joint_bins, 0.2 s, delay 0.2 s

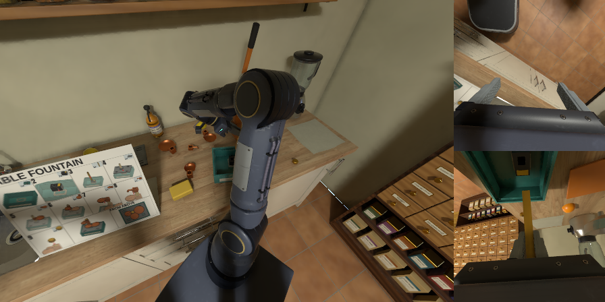R joints 0 9 -20 102 -58 95 131, 267 -493 208, -54 -54 -64, 71 -71 -1, 15. L joints 16 6 0 89 -20 80 -14, 392 398 213, 0 0 -100, 0 100 0, 110. Torso joints 537. Base. Head -54 48. Camera 18 -64 639, 39 -54 -74, -81 -59 0

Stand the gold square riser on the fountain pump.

127 143 128 129 130 129 141 1 128 128 128 128 128 128 128 255 128 128 128 128 128 128
